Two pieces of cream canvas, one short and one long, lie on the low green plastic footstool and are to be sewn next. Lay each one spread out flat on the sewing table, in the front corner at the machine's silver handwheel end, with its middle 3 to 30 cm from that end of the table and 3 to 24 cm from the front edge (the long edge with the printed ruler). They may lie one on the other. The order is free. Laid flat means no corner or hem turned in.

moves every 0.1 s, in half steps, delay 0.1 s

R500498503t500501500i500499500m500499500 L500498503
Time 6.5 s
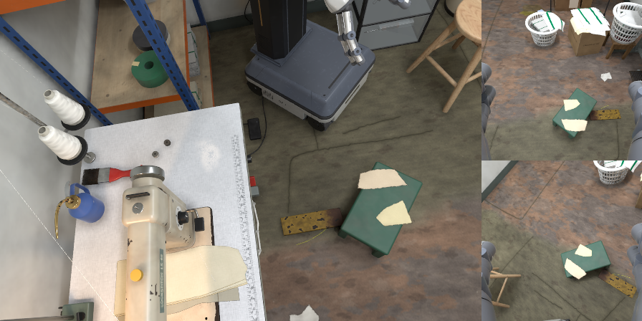C566 R550641376563564457430523432126t500425646i512574647m488574647e512611426 L641647423501553415400497498126t500575645i512426647m488426647e627620494

R501506502497496502500t500509500i500491500m500491500
R504520499492488506500t500512500i500488500m500488500
R507532500487480510500t500511500i500489500m500489500
R507540500483476510500t500508499i500490499m500490499
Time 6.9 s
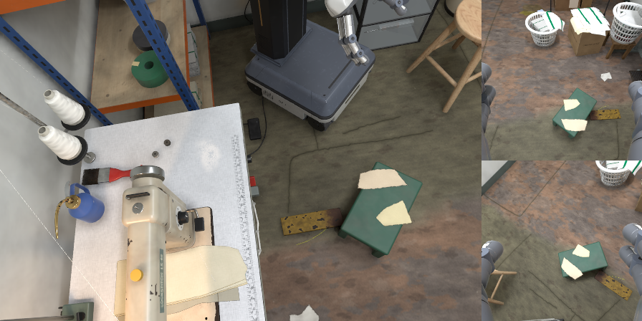C566 R550646376564564458435516425109t500436646i512562647m488562647e512614425 L641647423501553415400497498126t500575645i512426647m488426647e627620494

R508546501481474511500t500507500i500489500m500489500
R510548500481472511500t500506500i500489500m500489500
R510550500480470513500t500506500i500488500m500488500
R510552500480470513500t500507500i500489500m500489500
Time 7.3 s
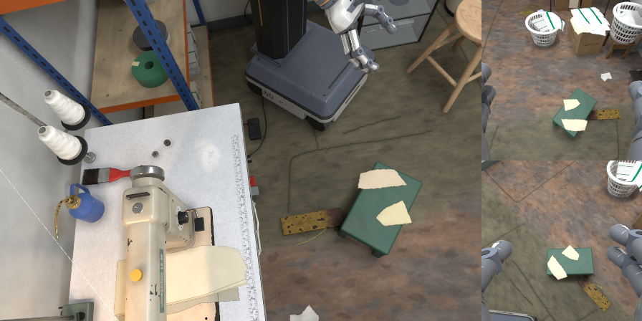C566 R553657376567564463452499412088t500444646i512549647m488549647e513623423 L641647423501553415400497498126t500575645i512426647m488426647e627620494

R511552502480470513500t500508500i500489500m500489500
R511552502480470513500t500508500i500488500m500488500
R510552503481470511500t500509500i500488500m500488500
R510552503480470510500t500509500i500489500m500489500
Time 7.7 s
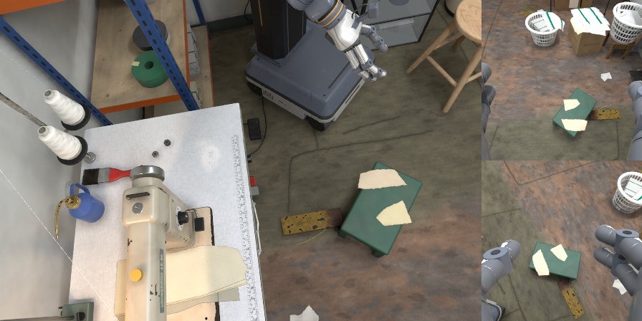C566 R555669376569565469474482405065t500453646i512536647m488536647e514632420 L641647423501553415400497498126t500575645i512426647m488426647e627620494

R511552504478470511500t500509500i500495500m500495500
R509552506478472511500t500510500i500496500m500496500
R509552506479472508500i500499500m500499500
R510552507479470508500t500507499i500492499m500492499
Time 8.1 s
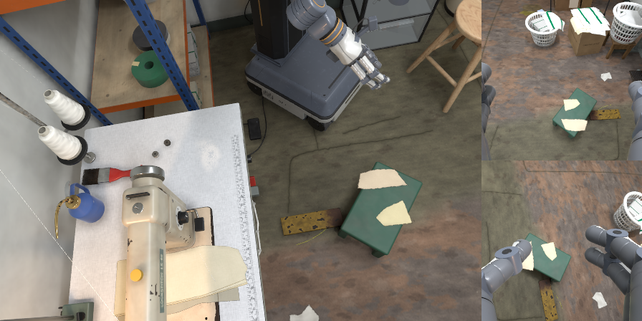C566 R557681377571565473496465406048t500464646i512530647m488530647e515641418 L641647423501553415400497498126t500575645i512426647m488426647e627620494

R510550507477470509500t500504500i500499500m500499500
R510550507477470509500t500506499i500496499m500496499
R511552504479470508500t500503500i500503500m500503500
R511552504479470508500i500502500m500502500
